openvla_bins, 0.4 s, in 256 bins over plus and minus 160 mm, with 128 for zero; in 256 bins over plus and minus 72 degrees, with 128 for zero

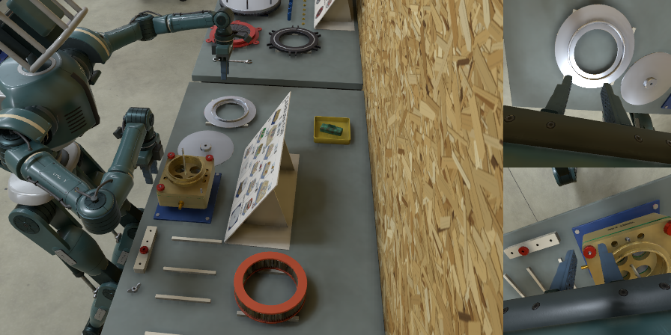R -293 22 1506, 2 72 69, 19 -68 71, 33. L -98 -348 1901, -1 84 55, -10 54 -83, 43. Base. Camera 2019, -1 -73 -68

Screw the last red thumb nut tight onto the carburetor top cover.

125 150 112 127 107 108 76 128 128 128 128 128 128 101 128 128 128
